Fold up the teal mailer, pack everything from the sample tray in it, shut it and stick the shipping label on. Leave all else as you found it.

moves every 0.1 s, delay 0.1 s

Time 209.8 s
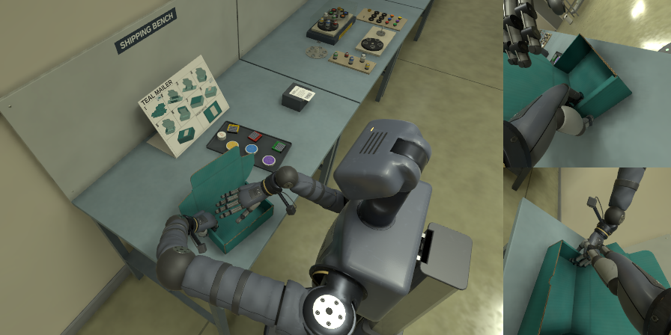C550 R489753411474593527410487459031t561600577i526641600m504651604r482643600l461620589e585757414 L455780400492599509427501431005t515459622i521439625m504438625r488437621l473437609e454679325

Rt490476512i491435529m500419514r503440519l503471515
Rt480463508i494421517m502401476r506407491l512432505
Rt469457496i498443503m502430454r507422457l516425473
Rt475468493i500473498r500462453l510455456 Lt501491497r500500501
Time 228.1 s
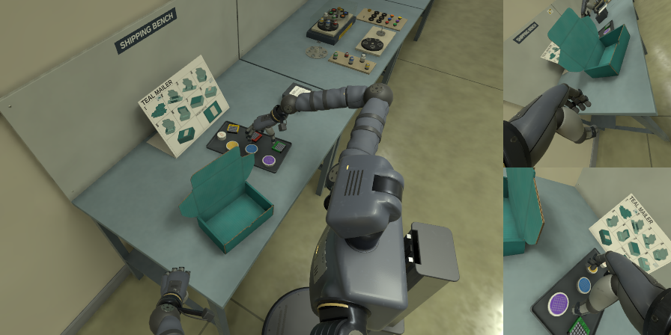C550 R505755497500600500400500508078t515500624i523593625m506594625r490540567l479539559e599682472 L443755339490598517497517401040t514481624i521426626m504426625r487425621l473423609e475667250

R483518531500477500500t500502500i500498500
R483519529501477500500t500510500i500495500m500495500
R485519526501482500500t501523498i500489500m500489499r500500497l500500498
R487519522501488501500t500498500i501500500m500499500r500501500l500500501 L500500500
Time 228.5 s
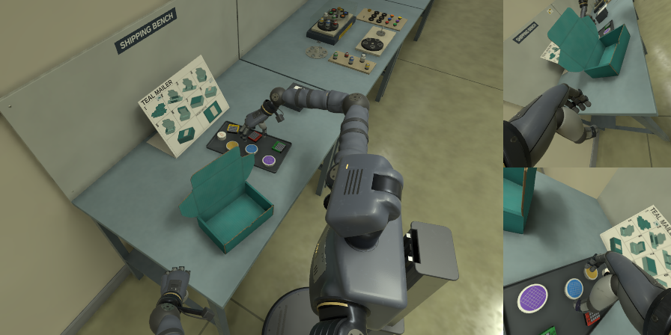C550 R497763510501600499403500476058t515514625i523586626m506586625r490540565l479539559e584697478 L443755339490598517497517401040t514481624i521426626m504426625r487425621l473423609e475667250

R493513513501494501500m500504500r500500501l500500501
R499505505501498500500i500506500
R501499501
hold
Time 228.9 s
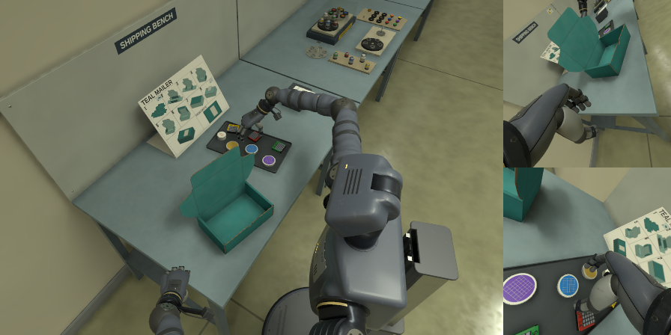C550 R496767514500600500405500470071t515504625i524590626m506590625r490540566l478539560e580700479 L443755340490598517497517401040t514481624i521426626m504426625r487425621l473423609e475667251

R500501499
R501511498
R502521495
R501528494
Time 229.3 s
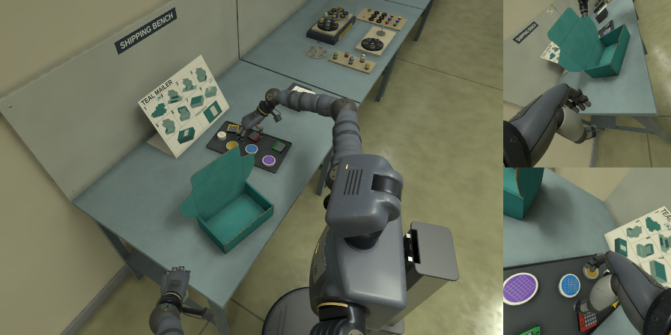C550 R496771513500600500405500470072t515504625i523590626m506590625r490540566l478539560e580701479 L443755340490598517497517401040t514481624i521426626m504426625r487425621l473423609e475667251

R501531496
R500527497
R500520499
R500512500
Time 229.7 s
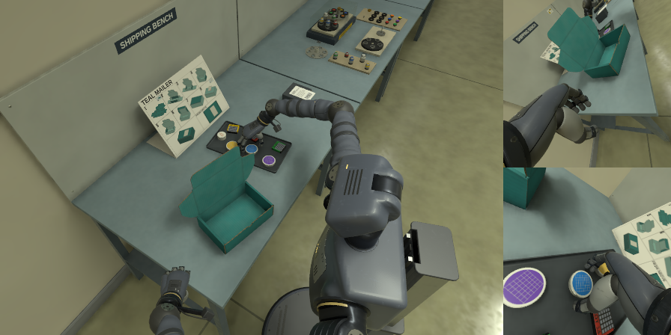C550 R496783511500600500405500470072t515504625i523590626m506590625r490540566l478539560e577704479 L443755340490598517497516401040t514481624i521426626m504426625r487425621l473423609e475667251

hold
Rt500499500i500501500
Rt500506500i500497500m500496500r500500499l500500499
Rt501520499i500491500m500489499r500500498l500500497
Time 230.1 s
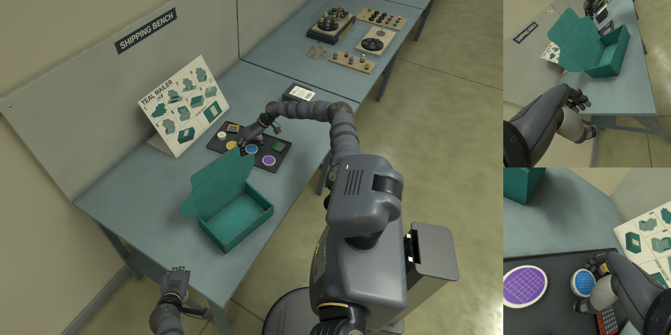C550 R496784511500600500405500470071t515504625i523590626m506590625r490540566l478539560e577704479 L443755340490598517497517401040t514481624i521426626m504426625r487425621l473423609e475667251

Rt502535496i499483500m500482498r500500497l501500497
Rt503541490i499478498m499479496r500500497
R500500500t502535490i499479497m499480496r500500497l501501498
R500491500t502535489i498477496m500478495r500500497l501500498
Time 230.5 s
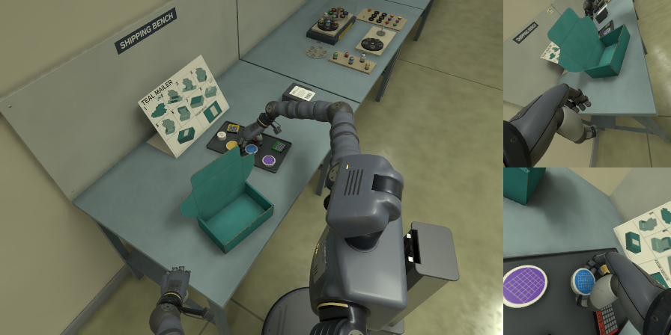C550 R496783511500600500404500470051t516517625i524583626m505582625r491540562l479540556e577704479 L443755340490598517497517401040t514481624i521426626m504426625r487425621l473423609e475667251

R500480500t502531492i498480497m500481496r500500497l500500498
R500468500t501525494i499485498m500485497r500500497l500500498
R500462499t501517497i499491499m500490498l500500498
R500473499t500508499i499495500m501495500r499501497l500501498
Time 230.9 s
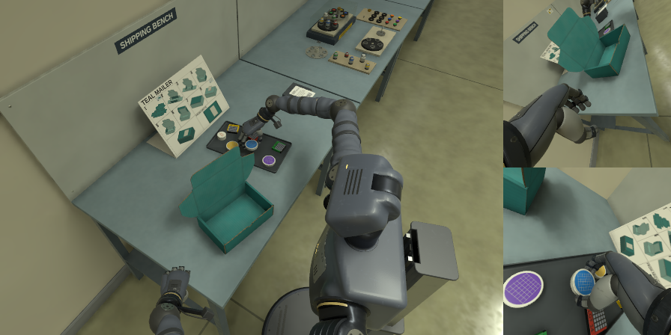C550 R496771511500600500404500470052t515514625i524581626m506580625r491540559l479540553e580700479 L443755340490598517497517401040t514481624i521426626m504426625r487425621l473423609e475667251

R500490500t500501500i499499500m501499500l500501498
Rt500501500r499502499l500501499
Rt500503500r500501502l500500502
Rt500510499i500497499m500496499r500501503
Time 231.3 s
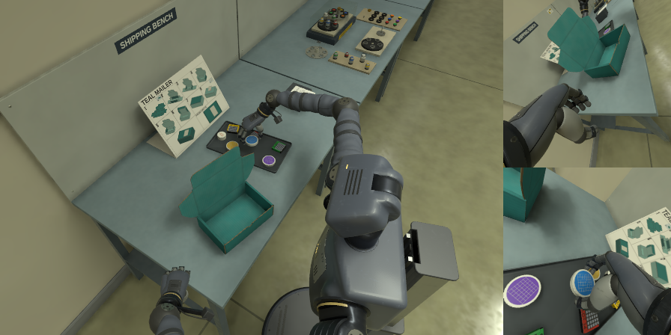C550 R496769511500600500404500470054t515512625i524582626m506580625r490541557l478541552e581700479 L443755340490598517497516401040t514481624i521426626m504426625r487425621l473423609e475667251

Rt501517498i499493500m500493499
Rt502525496i499489499m500489498r500501499l500500499
R500500499t502522496i499490499r500501498l500501498
Rt501519497r500501497
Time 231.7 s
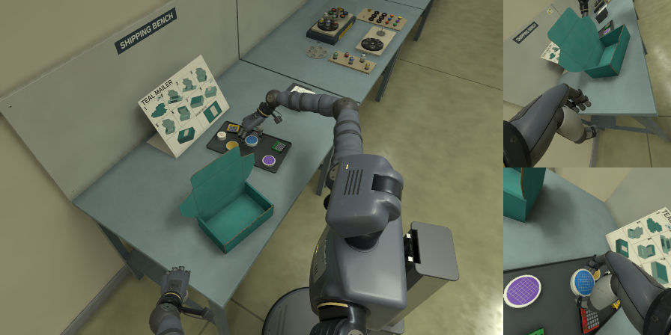C550 R496769511500600500405500470052t515514624i524582626m506580625r490542558l478541553e581700479 L443755340490598517497517401040t514481624i521426626m504426625r487425621l473423609e475667251

Rt501516498i499491499m500490498
Rt501514498i499492499m500492498l500500499
Rt501512499i499493500m500493499
R503495496t501510499i499495500m500494499
R508486490
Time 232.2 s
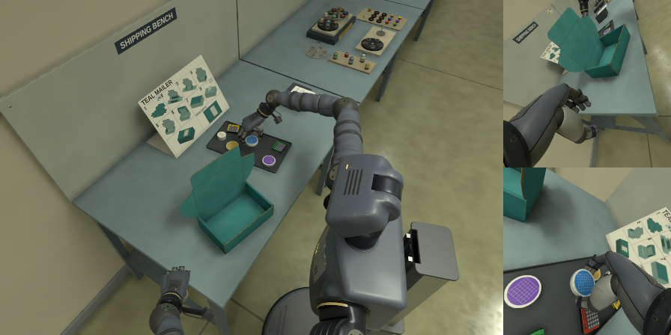C550 R496768510500600500405500470053t516513625i524581626m506580625r490543556l478541551e582699479 L443755340490598517497516401040t514481624i521426626m504426625r487425621l473423609e475667251

R514478481500499500500t500511499
R521474471500498500500t500513499
R526477464500497500500
R528487460499495500500e533477486
